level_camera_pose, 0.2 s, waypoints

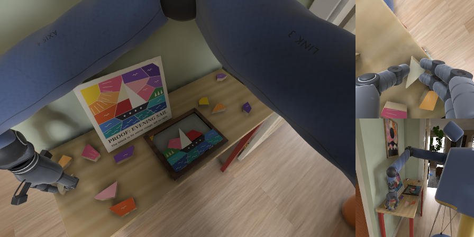R -338 603 168, 0 100 0, -99 0 11, 17, tips 0 -21 176, 15 19 178, -15 20 178. Base. Camera 629, 5 80 60, 100 -7 0
R416651292500600500401500511017t500500500i500500500m500500500 B500500500

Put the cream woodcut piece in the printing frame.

R416649292500600500401500511002t500505498i500495498m500495498
